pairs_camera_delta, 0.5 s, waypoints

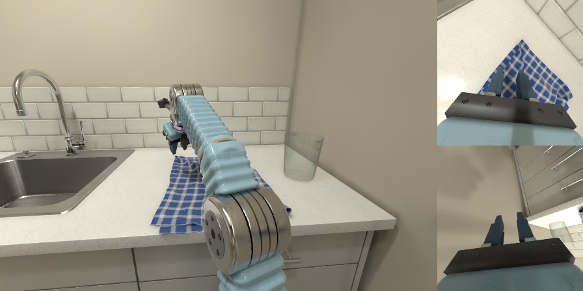R 322 183 133, 32 57 76, -87 -14 48, 30. L -137 6 637, -26 54 80, 79 -35 50, 30. Camera 1204, 0 -96 -29

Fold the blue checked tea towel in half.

R: position x=+0 y=+0 z=+0 | L: position x=-7 y=+46 z=-136 rotation rx=-14.2 ry=-20.5 rz=-24.4
